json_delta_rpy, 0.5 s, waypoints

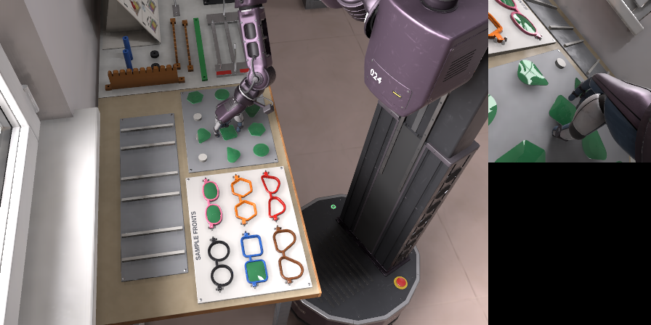R 301 -335 14, 2 -1 -100, 97 -22 2, 33, tips 12 8 105, 12 71 105, 5 37 62, -8 34 55, -17 33 50. Base. Camera 761 428 1119, -32 -48 -82, -83 55 1

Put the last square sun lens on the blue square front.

{"arm": {"position": {"x": 0.2, "y": 0.0, "z": 0.1}, "grip": 0.27, "thumb": {"thumb_x": 0.1, "thumb_y": 7.3, "thumb_z": 0.0}, "index": {"index_x": 0.0, "index_y": -8.7, "index_z": 0.0}, "middle": {"middle_x": 0.0, "middle_y": -0.1, "middle_z": 0.6}, "ring": {"ring_x": 0.0, "ring_y": 0.3, "ring_z": -0.7}, "little": {"little_x": 0.2, "little_y": 0.0, "little_z": 0.1}}}
